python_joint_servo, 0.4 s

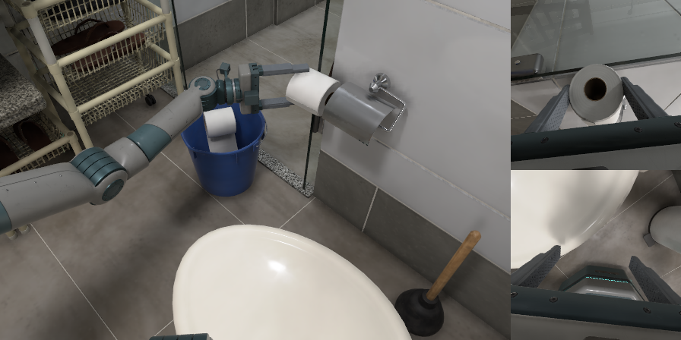R joints 91 4 -90 98 -89 89 -86, 511 101 489, 0 0 -100, 0 -100 0, 128. L joints 30 45 34 46 96 -42 11, 698 871 508, 99 17 -1, 1 0 100, 90. Torso joints 226. Camera 589 -11 1177, -1 66 -75, 100 1 -1
right.servo_j([1.597, 0.075, -1.578, 1.714, -1.548, 1.561, -1.503])
right.gripper.move(0.128)
left.servo_j([0.518, 0.794, 0.587, 0.807, 1.670, -0.734, 0.186])
left.gripper.move(0.090)
torso.move(0.226)

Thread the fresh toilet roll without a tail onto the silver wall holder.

left.servo_j([0.556, 0.748, 0.548, 0.832, 1.637, -0.690, 0.204])
left.gripper.move(0.086)
